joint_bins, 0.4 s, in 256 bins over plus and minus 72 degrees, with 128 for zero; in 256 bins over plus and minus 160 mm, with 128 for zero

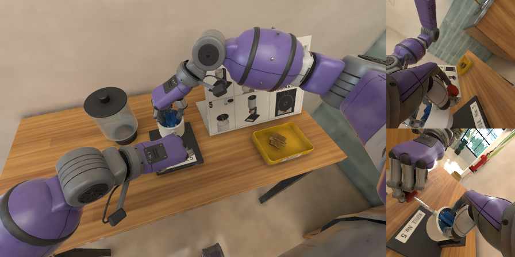R joints 77 49 -67 110 85 -61 -33, 439 -83 982, 11 -1 -99, 9 100 0, 19, tips 15 24 124, 15 72 125, 6 43 70, -10 40 62. L joints 45 36 -59 133 -135 49 156, 318 -69 967, 35 -33 -88, 8 94 -33, 14, tips 17 -27 124, 17 -67 126, 6 -45 63, -10 -43 55. Torso joints 492. Base. Head -22 55. Camera 120 -27 1374, 54 -21 -82, -37 -93 0

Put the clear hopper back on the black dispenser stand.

131 128 130 130 131 124 130 56 128 128 129 128 128 128 128 128 130 128 128 129 128 128 128 128 128 128 128 0 128 128 128 128 128 128 128 128 128 128 128 128 128 128 128 128 128 128
